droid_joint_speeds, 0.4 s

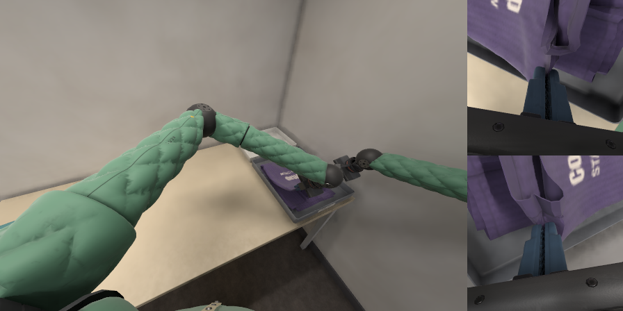R joints 77 71 -97 107 74 -46 -79, 765 -430 129, 40 23 -89, 76 45 46, 3. L joints 87 -2 -109 97 63 -90 44, 651 -240 129, 40 23 -89, -77 -44 -46, 3. Torso joints 776. Base. Camera 148 2 744, 75 10 -66, 13 -99 -1

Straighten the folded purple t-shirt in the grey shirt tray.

[-0.11, 0.05, -0.03, 0.02, -0.09, 0.12, 0.01, 0.95, -0.10, -0.07, -0.05, -0.03, -0.07, 0.00, 0.07, 0.99, 0.000, 0.000, 0.000, 0.000]
